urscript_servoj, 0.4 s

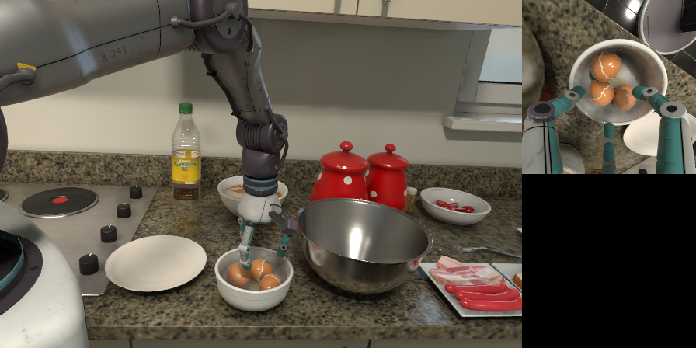R joints -11 67 77 33 -124, 506 87 89, 5 1 -100, -70 71 -3, 67, tips 0 -41 123, 35 20 123, -35 20 123. Torso joints 855. Camera 55 -292 458, 71 61 -35, 66 -75 6
servoj([-0.1898, 1.1711, 1.3503, 0.5694, -2.1618])
rq_move(112)
set_thumb([0.000, -0.041, 0.123])
set_index([0.035, 0.020, 0.123])
set_middle([-0.035, 0.020, 0.123])
set_torso([0.855])

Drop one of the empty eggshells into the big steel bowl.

servoj([-0.1917, 1.2750, 1.2815, 0.5365, -2.1604])
rq_move(111)
set_middle([-0.034, 0.019, 0.123])
